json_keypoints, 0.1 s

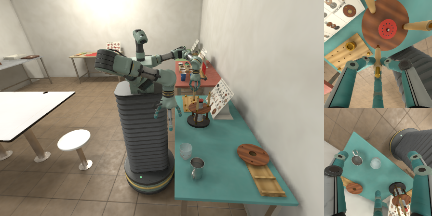R 173 -472 375, 0 0 -100, 0 100 0, 142, tips 0 -82 147, 71 41 147, -71 41 147. L 466 65 303, 0 0 -100, -17 -98 0, 13, tips 0 14 145, 13 -8 145, -13 -7 145. Base. Camera 97 -1179 867, 5 86 -50, 100 -8 -4
{"right": {"points": [172.8, -472.0, 494.9, 172.5, -553.2, 375.0, 172.5, -391.1, 374.9], "thumb": [0.0, -81.8, 146.7], "index": [70.7, 40.8, 146.7], "middle": [-70.7, 40.8, 146.7]}, "left": {"points": [466.2, 64.3, 422.9, 463.3, 48.4, 302.8, 469.1, 81.2, 303.0], "thumb": [0.0, 14.2, 145.1], "index": [12.7, -7.6, 145.4], "middle": [-12.9, -7.5, 145.3]}, "base": [0.0, 0.0, 0.000]}

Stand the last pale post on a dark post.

{"right": {"points": [172.6, -471.5, 495.3, 172.4, -552.6, 375.3, 172.5, -390.5, 375.3]}, "left": {"points": [465.7, 63.7, 421.0, 463.3, 49.3, 301.0, 468.4, 78.3, 301.0], "thumb": [0.0, -6.6, 132.3], "index": [-13.4, 8.2, 126.3], "middle": [13.1, 8.4, 125.4]}, "base": [0.0, 0.1, 0.000]}
